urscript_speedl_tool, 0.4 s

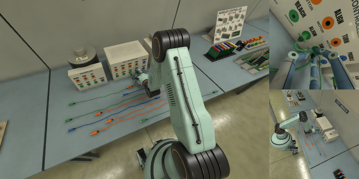R 24 617 600, -37 25 90, 75 -48 44, 10, tips 0 -13 147, 11 6 147, -12 6 148. Base. Head -22 55. Camera 670, 0 82 57, 100 0 0

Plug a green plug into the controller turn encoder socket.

speedl(in_tool([-0.006, -0.004, -0.027, 0.00, 0.00, 0.00]), a=5)
rq_move(201)
set_thumb([0.000, -0.032, 0.002])
set_index([0.032, 0.021, 0.003])
set_middle([-0.030, 0.019, 0.003])
set_base([0.000, 0.000, 0.000])
set_head([0.00, 0.00])
